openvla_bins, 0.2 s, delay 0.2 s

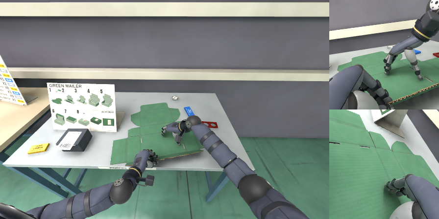R 37 175 742, -2 75 66, -81 -41 43, 96, tips 15 -12 123, 21 106 124, 4 106 125, -13 107 122, -28 104 102. L -41 243 607, 52 35 78, 12 87 -47, 0, tips 15 -37 124, 19 -49 125, 4 -52 125, -12 -53 122, -28 -51 109. Base. Head 13 41. Camera 633, 0 -76 -65

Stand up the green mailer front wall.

128 131 131 128 128 128 255 128 128 128 128 128 128 128 128 128 128 128 128 128 128 128 128 128 128 128 128 128 0 127 128 128 128 127 129 128 128 128 128 127 129 128 128 128 128 128 128 128 128
